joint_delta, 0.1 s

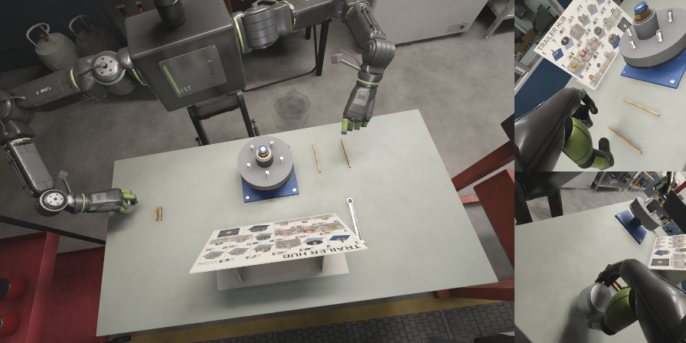R joints 68 93 -92 103 125 -67 -101, 287 -404 908, 1 -1 -100, -10 100 -1, 47, tips 15 15 124, 24 77 125, 6 77 125, -9 41 58, -21 41 53. L joints 121 111 -116 121 101 -66 -31, 320 406 1016, 0 1 -100, -76 65 0, 27, tips 16 -18 107, 16 -76 108, 7 -43 74, -10 -40 66, -21 -39 60. Torso joints 470. Base. Camera 714 67 1761, -41 2 -91, 29 95 -11

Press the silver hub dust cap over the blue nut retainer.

R506506510508499488512485t501514498i499492499m500493498r499501498l500501498 L500500500500500500500501t500500500i500500500m500500499r500500500l500500500
